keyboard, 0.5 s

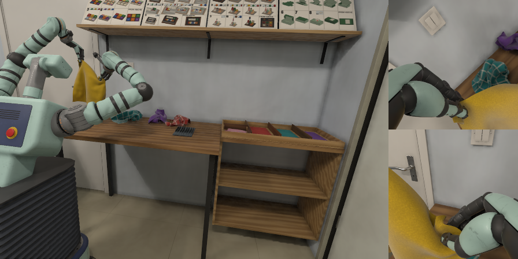R -565 52 1198, -70 71 11, 15 0 99, 0, tips 14 38 102, 17 49 105, 3 45 104. L -688 -51 1221, 16 99 -4, -24 0 -97, 0, tips 13 -34 106, 18 -44 106, 3 -36 104. Base. Camera 1158, 2 27 96, 100 -6 0

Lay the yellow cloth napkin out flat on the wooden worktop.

R> a1 w1 L> a1 f1 s1
